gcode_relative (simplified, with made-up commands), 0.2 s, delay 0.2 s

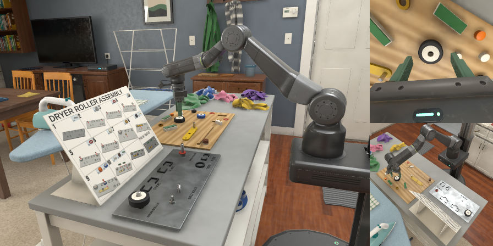R 732 -179 66, 0 0 -100, 49 -87 0, 76. Base. Camera 181 1100 484, 36 -88 -33, -93 -36 -4

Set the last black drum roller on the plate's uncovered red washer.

G91 G1 X-0.1 Y-0.3 Z-4.4
